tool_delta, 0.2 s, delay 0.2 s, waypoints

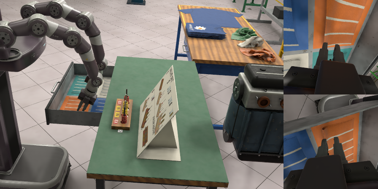R -294 985 1474, -42 91 1, -91 -42 3, 17. L -289 985 1675, -42 91 1, -91 -42 3, 17. Base. Camera 1732, 3 51 86, 100 -6 0

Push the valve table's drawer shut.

R498522449508501500500 L500520446507500500500 B500499500
